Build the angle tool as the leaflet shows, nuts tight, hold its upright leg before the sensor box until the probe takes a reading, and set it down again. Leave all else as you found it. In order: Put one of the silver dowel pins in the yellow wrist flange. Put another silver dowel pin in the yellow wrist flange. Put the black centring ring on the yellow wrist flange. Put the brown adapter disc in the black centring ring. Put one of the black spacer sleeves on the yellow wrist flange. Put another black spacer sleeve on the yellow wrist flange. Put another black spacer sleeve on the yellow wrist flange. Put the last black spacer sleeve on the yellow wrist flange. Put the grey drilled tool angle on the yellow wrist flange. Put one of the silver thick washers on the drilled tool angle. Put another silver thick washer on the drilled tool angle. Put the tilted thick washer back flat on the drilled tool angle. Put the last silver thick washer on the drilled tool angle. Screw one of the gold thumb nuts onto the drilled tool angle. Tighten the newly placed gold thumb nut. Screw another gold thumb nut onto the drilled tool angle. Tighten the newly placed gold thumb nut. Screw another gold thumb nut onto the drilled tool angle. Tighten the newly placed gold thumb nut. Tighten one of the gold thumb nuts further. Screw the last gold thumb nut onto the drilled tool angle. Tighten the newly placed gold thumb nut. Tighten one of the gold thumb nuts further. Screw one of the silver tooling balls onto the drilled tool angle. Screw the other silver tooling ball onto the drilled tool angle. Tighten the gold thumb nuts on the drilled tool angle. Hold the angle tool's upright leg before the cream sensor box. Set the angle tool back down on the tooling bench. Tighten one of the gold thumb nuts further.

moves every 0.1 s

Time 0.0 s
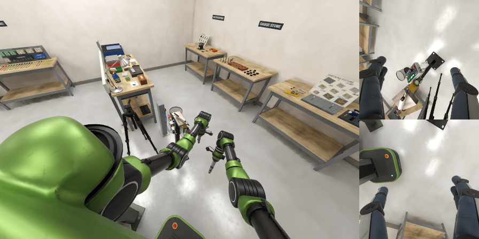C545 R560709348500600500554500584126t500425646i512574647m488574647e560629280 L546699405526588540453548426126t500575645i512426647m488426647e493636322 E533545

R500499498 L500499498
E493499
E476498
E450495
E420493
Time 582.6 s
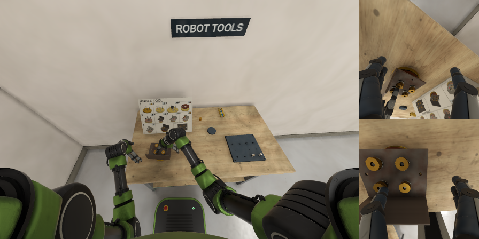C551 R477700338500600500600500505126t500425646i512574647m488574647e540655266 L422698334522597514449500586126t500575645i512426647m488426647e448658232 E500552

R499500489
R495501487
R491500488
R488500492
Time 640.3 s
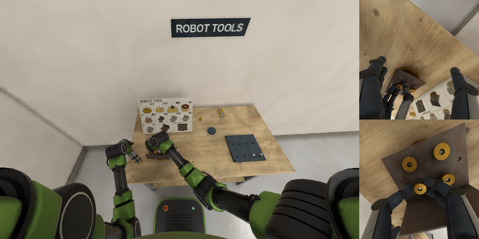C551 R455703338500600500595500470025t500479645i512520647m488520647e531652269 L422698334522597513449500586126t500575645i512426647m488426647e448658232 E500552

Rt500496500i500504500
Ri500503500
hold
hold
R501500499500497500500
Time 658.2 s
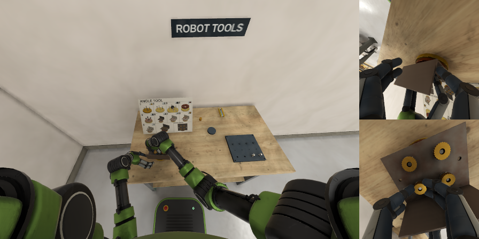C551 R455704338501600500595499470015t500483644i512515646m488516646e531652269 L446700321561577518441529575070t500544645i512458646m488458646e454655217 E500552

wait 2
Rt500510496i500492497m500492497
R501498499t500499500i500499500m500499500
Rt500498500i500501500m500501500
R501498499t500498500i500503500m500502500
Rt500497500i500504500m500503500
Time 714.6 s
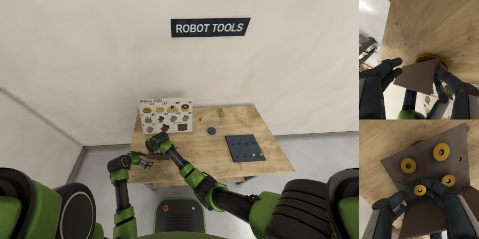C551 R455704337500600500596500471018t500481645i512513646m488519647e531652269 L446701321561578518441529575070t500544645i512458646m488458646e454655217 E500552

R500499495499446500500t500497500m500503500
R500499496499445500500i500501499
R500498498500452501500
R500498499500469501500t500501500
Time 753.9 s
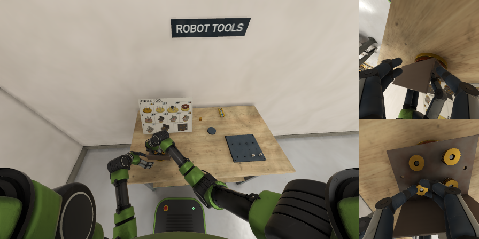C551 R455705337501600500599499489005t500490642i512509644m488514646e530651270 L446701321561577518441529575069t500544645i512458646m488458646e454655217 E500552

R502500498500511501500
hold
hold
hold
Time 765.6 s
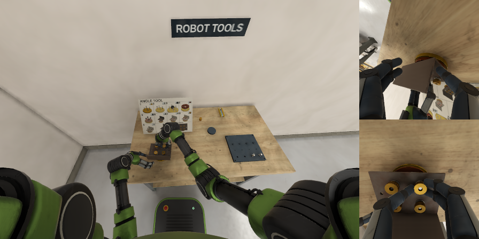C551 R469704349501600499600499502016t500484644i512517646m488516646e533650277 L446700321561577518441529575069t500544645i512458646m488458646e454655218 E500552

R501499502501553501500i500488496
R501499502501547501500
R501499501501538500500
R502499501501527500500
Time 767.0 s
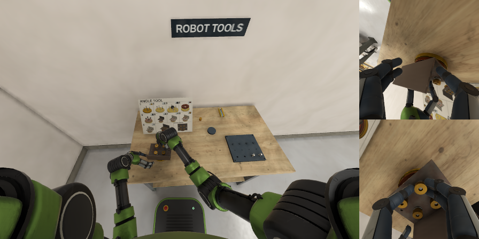C551 R470704350500600500580500440020t500482644i512519646m488519647e535653270 L446701321561577518441529575069t500544645i512458646m488458646e454655218 E500552

Rt500495500i500505500m500505499
Rt500495500i500504500m500506499
Rt500496501m500504500
Rt500497501
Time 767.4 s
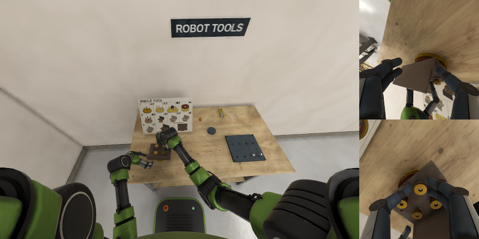C551 R470704350500600500580500440031t500476645i512524646m488524646e535653269 L446701321561577518441529575069t500544645i512458646m488458646e454655217 E500552

hold
R501499498500495500500
R500499498500486500500
R500499498500471500500
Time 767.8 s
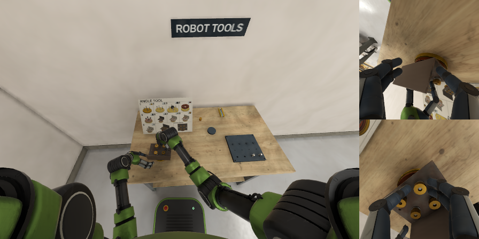C551 R470704349500600500584500446032t500475645i512524646m488525646e535653270 L446700321561577518441529575069t500544645i512458646m488458646e454655217 E500552

R500499498500456500500
R501499498500444500500
R501499498500437501500
R500499498500434501500
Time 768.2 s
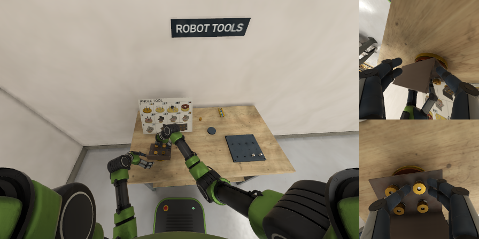C551 R470704349501600500600499502033t500475645i512524646m488525646e534651275 L446700321561577518441529575069t500544645i512458646m488458646e454655217 E500552

R500498498500433501500
R500498498499433501500
R501498498499433501500
R501499498499439500500
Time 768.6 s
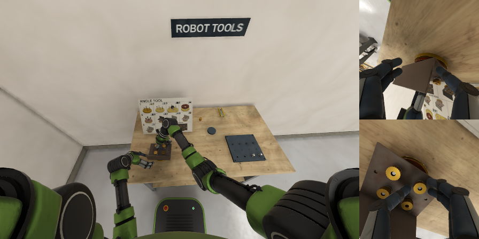C551 R470704348500600501573499568033t500475645i512524646m488525646e529645285 L446700321561578518441529575069t500544645i512458646m488458646e454655217 E500552

R501499498499449500500
R501498498499464500500
hold
hold
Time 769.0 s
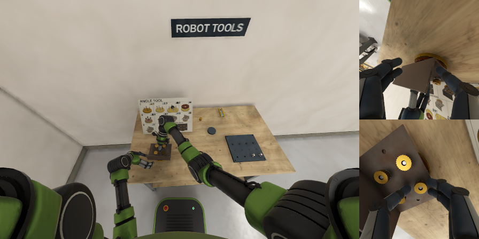C551 R470704348500600500542500591033t500475645i512524646m488525646e524640291 L446701321561577518441529575069t500544645i512458646m488458646e454655217 E500552

hold
hold
hold
Rt500505500i500496500m500495500
hold
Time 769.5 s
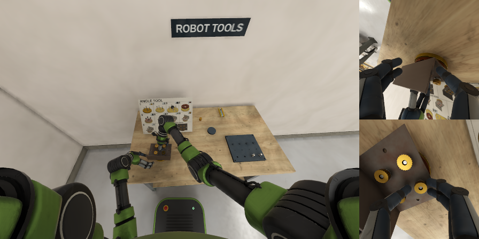C551 R470704348500600500541500591028t500477646i512522646m488523646e524639292 L446701321561577518441529575069t500544645i512458646m488458646e454655217 E500552

Rt500505500i500496500
Rt500505500i500496500m500495500
Rt500505500i500496500
Rt500505500i500501500m500495500
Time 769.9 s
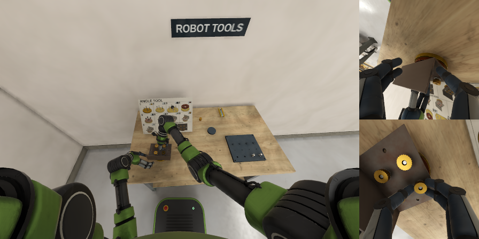C551 R470704348500600500541500591020t500482646i512520647m488518647e524639292 L446700321561577518441529575069t500544645i512458646m488458646e454655217 E500552

Rt500501500i500501500m500495500
Rt500507497i500494498m500495498
Rt500512495i500488497m500492497
Ri500490497
R500500499500504500500t500513495i500490497m500491497
R500500499500511500500
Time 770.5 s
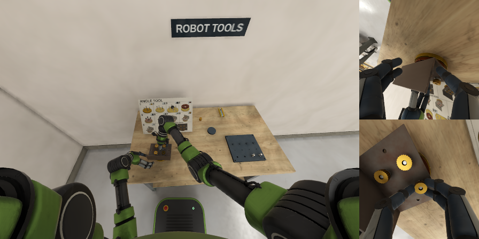C551 R470704348500600500543500590016t500484645i512519646m488517646e524639291 L446700321561577518441529575069t500544645i512458646m488458646e454655217 E500552

R500500500500523500500t500512495m500491496
R500500500501535500500
R500500500501546500500
R500499500500552501500t500513495i500490497m500490497
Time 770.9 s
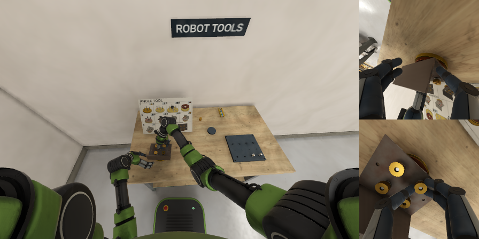C551 R470704348501600500573499568016t500484645i512519646m488516646e527643288 L446700321561577518441529575069t500544645i512458646m488458646e454655217 E500552

R500499501500556501500t500515493i500488496m500489496
R500499501500557501500t500517492i500487495m500487495
R501499501500557501500i500486495
R501499501501557501500
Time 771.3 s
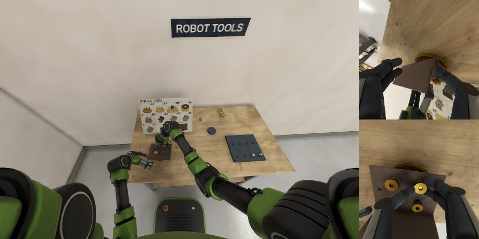C551 R469704349501600499599499514015t500485645i512518646m488516646e532649279 L446701321561577518441529575069t500544645i512458646m488458646e454655217 E500552

R502499501501557500500
R502499502501556500500
R502499501501550500500
R502499501501541501500
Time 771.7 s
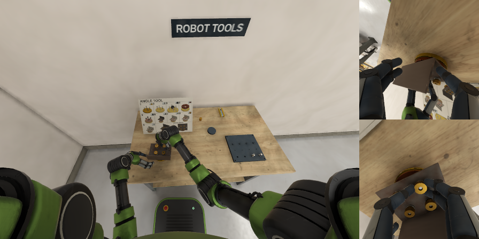C551 R470704349500600499590499456015t500484645i512518646m488516646e535652272 L446701321561577518441529575069t500544645i512458646m488458646e454655217 E500552

R502499500501529500500
R502499500501516500500
hold
hold
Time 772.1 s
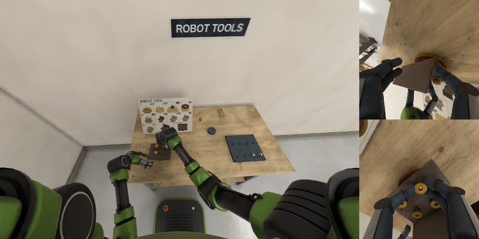C551 R469704349500600499580500440015t500484645i512518646m488516646e535653270 L446701321561577518441529575069t500544645i512458646m488458646e454655217 E500552

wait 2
Rt500509497i500493498m500494498
Rt500499500i500499500m500499500
Rt500498500i500501500m500501500
Rt500498500i500503500m500503500
Rt500497500i500504500m500504500
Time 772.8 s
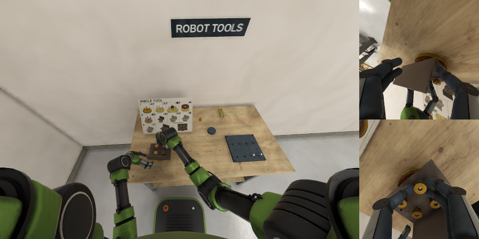C551 R469704349500600500580500440021t500481645i512520646m488518646e535653269 L446700321561577518441529575069t500544645i512458646m488458646e454655218 E500552

Rt500494500i500506500m500506500
Rt500494500i500503500m500506500
Rm500504500
hold
hold
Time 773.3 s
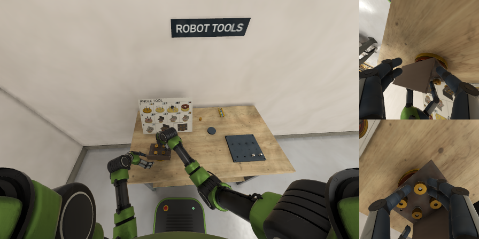C551 R470704349500600500580500440032t500475645i512524646m488524646e535653269 L446700321561577518441529575069t500544645i512458646m488458646e454655217 E500552

R501499498500495500500
R501500498500486500500
R501500498500472500500
R501500498500456500500
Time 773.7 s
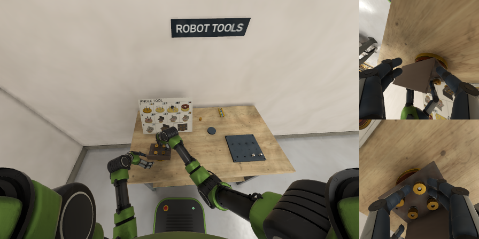C551 R470704349501600500589499455032t500475645i512524646m488524646e535653270 L446700321561577518441529575069t500544645i512458646m488458646e454655217 E500552

R501499498500444500500
R500498498500437501500
R500498498500434501500
R500498498500433501500
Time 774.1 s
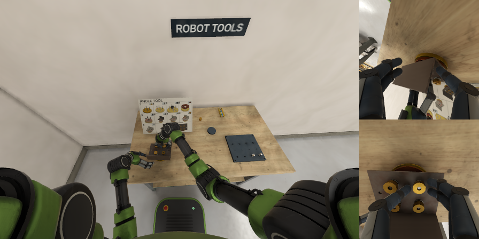C551 R470704348501600500598499520032t500475645i512524646m488524646e533650277 L446701321561578518441529575069t500544645i512458646m488458647e454655217 E500552

R500498498499433501500
R500498499499433501500
R501498499499439501500
R501498499499449500500
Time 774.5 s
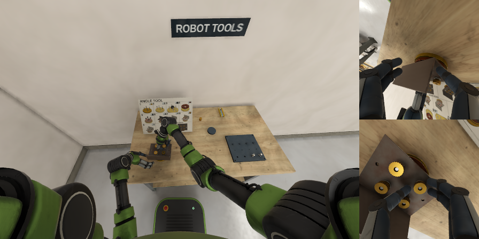C551 R470704348500600501562499579032t500475645i512524646m488524646e527643287 L446701321561578518441529575069t500544645i512458646m488458646e454655217 E500552

R501499498499464500500
hold
hold
hold
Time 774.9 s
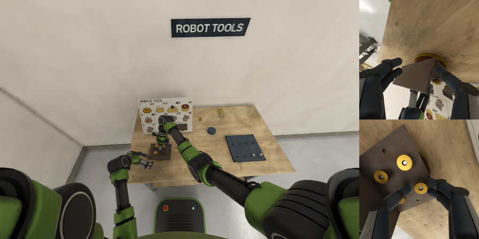C551 R470704348500600500541500591032t500475645i512524646m488524646e524639291 L446700321561577518441529575069t500544645i512458646m488458646e454655217 E500552

hold
hold
Rt500504500i500495500m500496500
hold
Rt500504500m500496500
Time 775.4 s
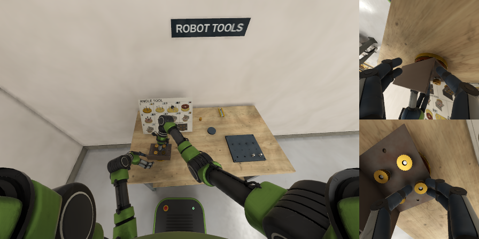C551 R470704348500600500541500591027t500478645i512521646m488522646e524639292 L446701321561577518441529575069t500544645i512458646m488458647e454655217 E500552

Rt500504500i500495500m500496500
Rt500504500i500500501m500496500
Rt500504500i500501500m500496500
Rt500504500m500496500
Rt500499500i500498499m500499500
Rt500505498i500493498m500495498
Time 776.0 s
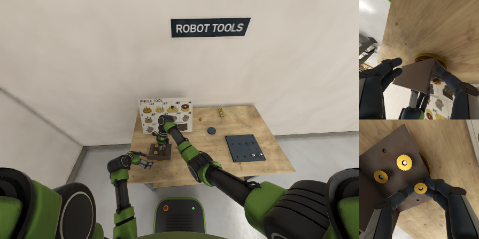C551 R470704348500600500541500591019t500483645i512520647m488518647e524639292 L446700321561577518441529575069t500544645i512458646m488458646e454655217 E500552

Rt500511495i500488496m500490496
Rt500513494i500488496m500489496
Rt500511496m500491497
R500498499500504500500i500490497
R500498499500511500500m500491497
R500498499500523500500
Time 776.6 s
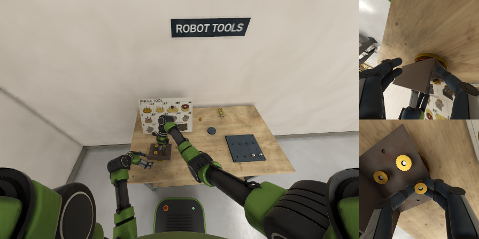C551 R470704348500600500544500590016t500484644i512519646m488516646e524640291 L446700321561577518441529575069t500544645i512458646m488458646e454655217 E500552

R500498500501535500500
R500499500501546500500
R500499500501552501500
R500499501500556501500
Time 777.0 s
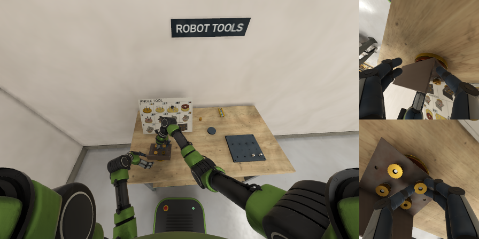C551 R470704348501600500573499568016t500484644i512518646m488516646e528645286 L446700321561577518441529575069t500544645i512458646m488458646e454655217 E500552

R501499501500557501500
R501499501500557501500
R502498501501557501500t500513495i500489497m500490497
R502498501501557500500t500515493i500488496m500489496
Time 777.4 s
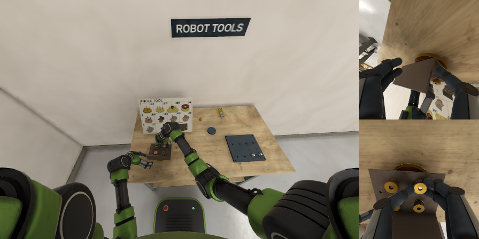C551 R470704349501600499600499506016t500483645i512517646m488516646e533650277 L446701321561577518441529575069t500544645i512458646m488458647e454655217 E500552

R502498501501556500500t500517492i500487495m500488495
R502499501501550500500
R502499501501541501500
R502498501501528500500
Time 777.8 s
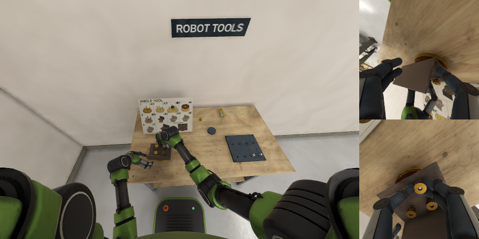C551 R470704349500600499588499452015t500484644i512517646m488515646e535653271 L446701321561577518441529575069t500544645i512458646m488458646e454655217 E500552

R502498501501516500500
hold
hold
hold
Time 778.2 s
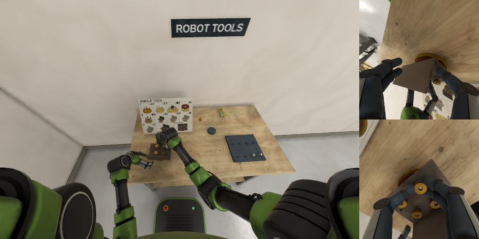C551 R470704349500600499580500440015t500484644i512517646m488516646e535653269 L446701321561577518441529575069t500544645i512458646m488458646e454655217 E500552

hold
Rt500513495i500490497m500491497
R503499500t500504499i500497499m500497499
Rt500499500i500501500m500501500
Rt500498500i500502500m500502500
Rt500497500i500503500m500503500
R502500499t500496500i500504500m500503500
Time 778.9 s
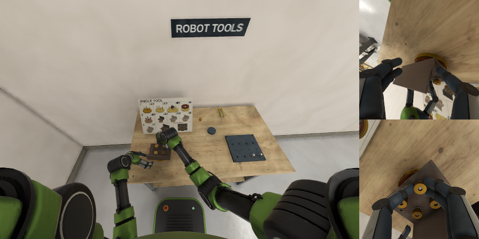C551 R470704349500600500580500440021t500481645i512520647m488519646e535653269 L446701321561577518441529575069t500544645i512458646m488458646e454655218 E500552

Rt500494500i500504500m500506500
Ri500503500
Rt500497501i500502500
hold
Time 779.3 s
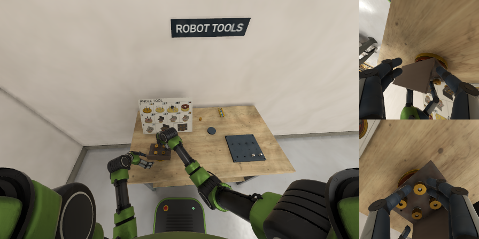C551 R470704349500600500580500440032t500475645i512524647m488524646e535653269 L446701321561577518441529575069t500544645i512458646m488458646e454655217 E500552

R500500499500499500500
R500500499500491500500
R500500498500480500500
R501500498500463500500
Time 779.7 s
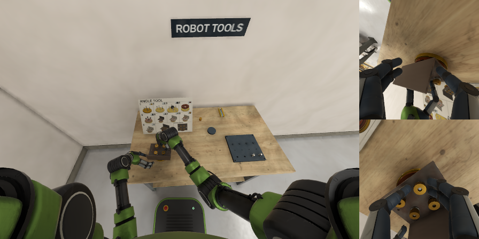C551 R470704349500600500586500450032t500475646i512524647m488525646e535653270 L446701321561577518441529575069t500544645i512458646m488458646e454655217 E500552

R501499497500449500500
R500499498500440500500
R500498498500435501500
R500499498500433501500
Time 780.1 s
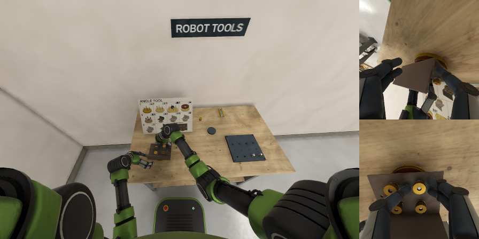C551 R470705348501600500599499511032t500475646i512524647m488525646e533650276 L446700321561578518441529575069t500544645i512458646m488458647e454655217 E500552

R500498498499432501500
R500498498499433501500
R501498499499435501500
R502498498499445501500
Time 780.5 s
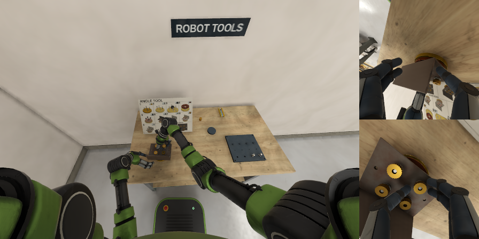C551 R470705348500600501567499574032t500475646i512524647m488525646e528644286 L446701321561578518441529575069t500544645i512458646m488458646e454655217 E500552

R502498498499456500500
R502499498499473500500
hold
R501499499500495500500
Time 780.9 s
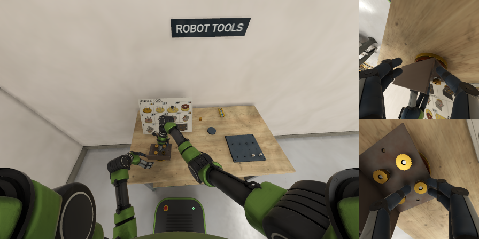C551 R470704348500600500542500591032t500475646i512524647m488525646e524640291 L446700321561577518441529575069t500544645i512458646m488458646e454655217 E500552

hold
hold
hold
Rt500506500i500495500m500496500
hold
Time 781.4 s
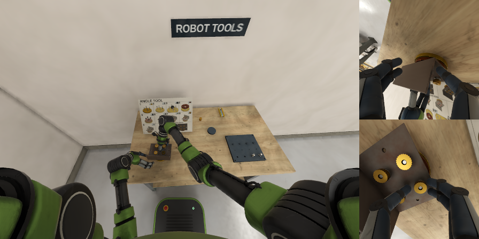C551 R470704348500600500541500591031t500476646i512523647m488524646e524640291 L446701321561577518441529575069t500544645i512458646m488458646e454655217 E500552

Rt500506500i500495500m500496500
Rt500506500i500495500m500496500
Rt500506500i500499500m500496500
Rt500501499m500496500
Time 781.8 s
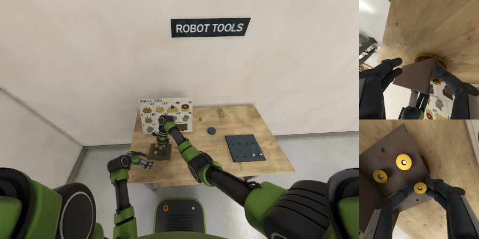C551 R470704348500600500541500591020t500483646i512520647m488519646e524640291 L446700321561577518441529575069t500544645i512458646m488458646e454655217 E500552

R500500499500504500500t500500499m500496500
R500500499500511500500m500495500
R500500499500523500500t500504499i500496499m500498500
R500500499500535500500t500512496i500491497m500494497
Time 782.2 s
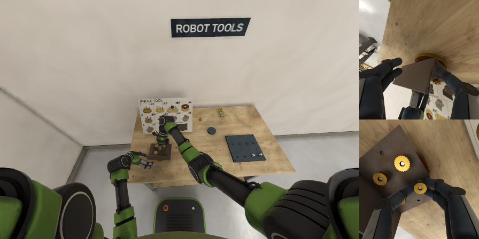C551 R470704348500600500549500587019t500482645i512520647m488516647e525640290 L446701321561577518441529575069t500544645i512458646m488458646e454655217 E500552

R500500499500546500500t500515494i500489496m500491496
R500499500500553500500
R500499501500556500500m500491497
R501499501500557501500t500515494i500488496m500489496
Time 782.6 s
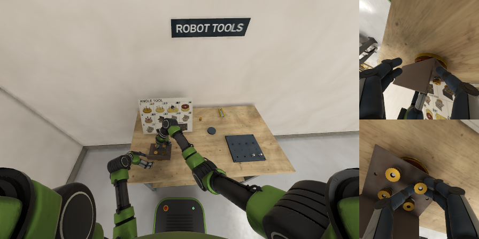C551 R470705348501600500586499550016t500484645i512518646m488516646e530646284 L446700321561577518441529575069t500544645i512458646m488458646e454655217 E500552

R501499501501557501500t500517493i500487495m500488495
R502499501501558501500t500518492i500486495m500487495
R502499501501557500500
R502498501501556500500
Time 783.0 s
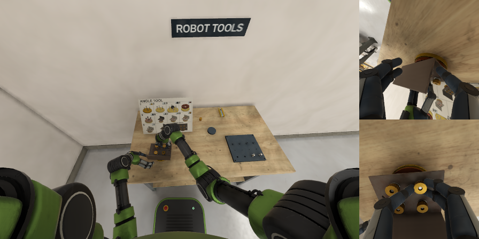C551 R470705349501600499600499491015t500484645i512518646m488515646e534651275 L446701321561577518441529575069t500544645i512458646m488458646e454655217 E500552

R502498501501550500500
R502498501501542501500
R502498501501529501500
R502498500501517500500
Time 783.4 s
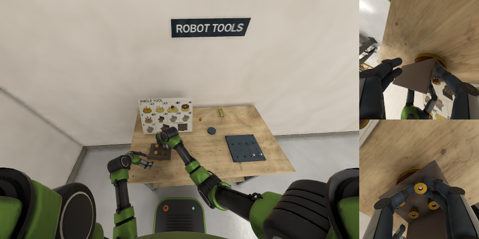C551 R470704349500600499584500445015t500484645i512518646m488515646e535653270 L446701321561577518441529575069t500544645i512458646m488458646e454655217 E500552

R502498500
hold
hold
hold
R502499500t500514495i500489497m500491497
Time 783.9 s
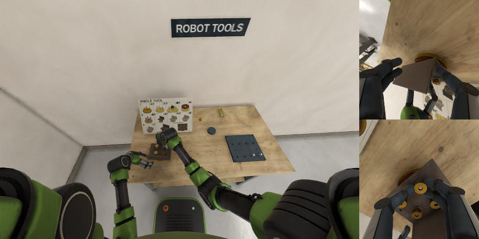C551 R470704349500600499580500440015t500484645i512518646m488515646e535653269 L446701321561577518441529575069t500544645i512458646m488458646e454655217 E500552

R502499500501499500500t500505498i500496499m500497499
R502499500501490500500t500499500i500501500m500501500
R502499500500478500500t500498500i500502500m500502500
R502500499500461499500t500497500i500503500m500503500
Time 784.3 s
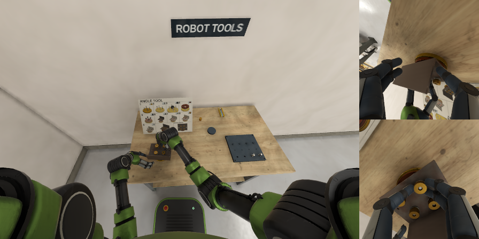C551 R470704349500600500587500450020t500482645i512520647m488517646e535653270 L446700321561577518441529575069t500544645i512458646m488458646e454655218 E500552

R501500499500446499500t500496500i500504500m500504500
R501500498500436500500t500493500i500504500m500507500
R501499498500431501500t500493500
R501498497499430501500t500496500
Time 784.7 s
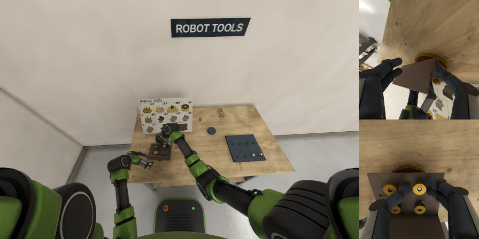C551 R470705349501600500599499515032t500474645i512524647m488523646e533650276 L446701321561578518441529575069t500544645i512458646m488458646e454655217 E500552

R501498497499432501500t500499500
R500498498499441501500
R501498498499453501500
R501499499499470501500
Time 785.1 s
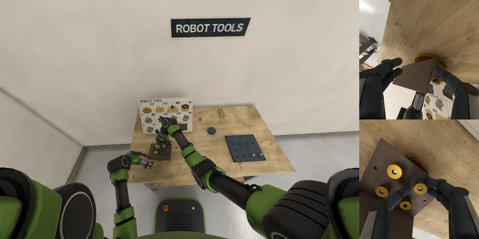C551 R470705348500600501574499567033t500474645i512524647m488524646e528644286 L446701321561577518441529575069t500544645i512458646m488458646e454655217 E500552

R501499498
hold
hold
hold
hold
